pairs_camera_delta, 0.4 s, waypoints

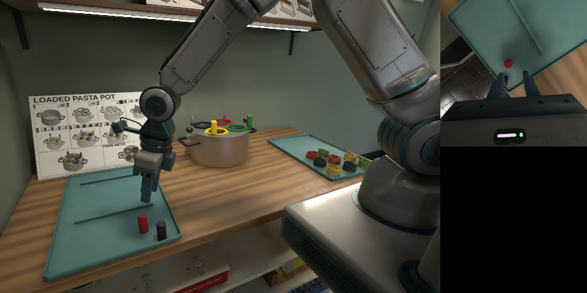R -169 109 553, -23 89 39, 9 -38 92, 36. Base. Camera 1308, 2 -92 -38

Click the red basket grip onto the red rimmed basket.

position x=-11 y=+30 z=-2 rotation rx=-0.5 ry=-0.8 rz=+0.1 | base forward=+0 left=+0 turn_left=+0.0
